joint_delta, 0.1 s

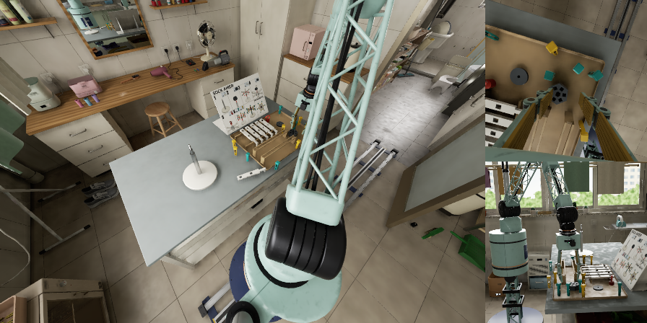R joints 57 49 101 1 30 24, 465 -663 921, 1 0 -100, -99 -15 -1, 72. Torso joints 221. Base. Camera 39 163 1643, 48 -38 -79, -62 -78 0

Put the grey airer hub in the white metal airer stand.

R497501499500500502500
